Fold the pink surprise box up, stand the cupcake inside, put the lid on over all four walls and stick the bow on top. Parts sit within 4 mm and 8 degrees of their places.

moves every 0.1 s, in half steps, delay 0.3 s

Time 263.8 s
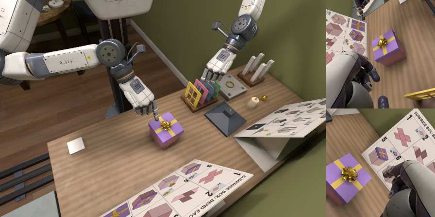C553 R486618335500600499577499437072t515488623i515606624m506544574r490540566l479539560e386582342 L553616376500600500570500571015t517475606i517432608m506456574r490460566l478461560e589515451

R415492491501512502500
R424496490500512500500
R440498489500510500500
R454500492500506500500
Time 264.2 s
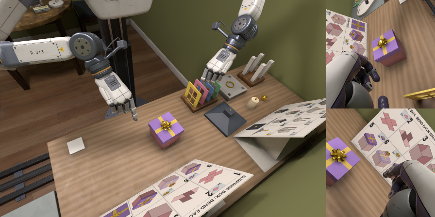C553 R468615334500600500572500430072t516488623i515606624m506544574r490540566l479539560e369575345 L553616376500600500570500571015t517475606i517432608m506456574r490460566l478461560e589515451

R472500494
R487502499
hold
hold
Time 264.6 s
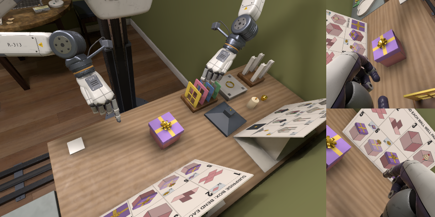C553 R457615332500600499567499426072t516488623i515606624m506544574r490540566l479539560e357567349 L553616376500600500570500571015t517475606i517432608m506456574r490460566l478461560e589515451

hold
hold
hold
hold
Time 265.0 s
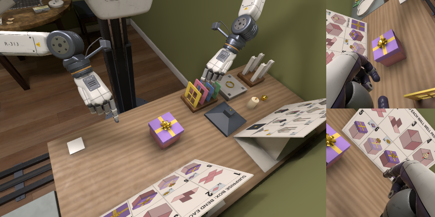C553 R456615332500600500567500426072t516488623i515606624m506544574r490540566l479539560e356565350 L553616376500600500570500571015t517475606i517432608m506456574r490460566l478461560e589515451

hold
hold
hold
hold
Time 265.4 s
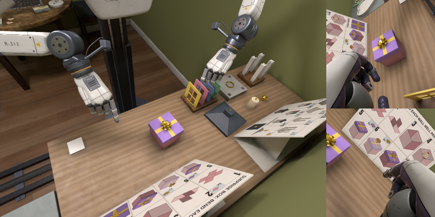C553 R456615332500600500567500426072t516488623i515606624m506544574r490540566l479539560e356565350 L553616376500600500570500571015t517475606i517432608m506456574r490460566l478461560e589515451

done
